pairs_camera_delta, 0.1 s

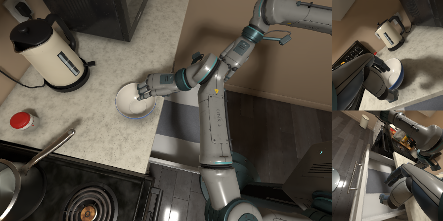R 231 -133 573, -4 39 92, -67 67 -31, 30, tips 15 23 122, 21 67 123, 4 69 123, -12 70 120, -28 71 108. L -46 -65 542, -30 35 89, 95 18 25, 58, tips 15 -8 122, 21 -76 123, 4 -84 123, -12 -87 120, -28 -94 102. Camera 1480, 5 -39 -92

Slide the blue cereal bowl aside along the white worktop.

R: position x=+0 y=+0 z=+0 rotation rx=-0.1 ry=+0.0 rz=+0.0 grip=-3 thumb thumb_x=+0 thumb_y=+3 thumb_z=+0 index index_x=+0 index_y=+2 index_z=+0 middle middle_x=+0 middle_y=+0 middle_z=+1 ring ring_x=+0 ring_y=+0 ring_z=+0 little little_x=+0 little_y=+0 little_z=+0 | L: position x=-1 y=-3 z=+9 rotation rx=+0.3 ry=-2.1 rz=-5.0 grip=-8 thumb thumb_x=+0 thumb_y=-4 thumb_z=+0 index index_x=+0 index_y=+5 index_z=+0 middle middle_x=+0 middle_y=+5 middle_z=+0 ring ring_x=+0 ring_y=+5 ring_z=+0 little little_x=+0 little_y=+3 little_z=+1
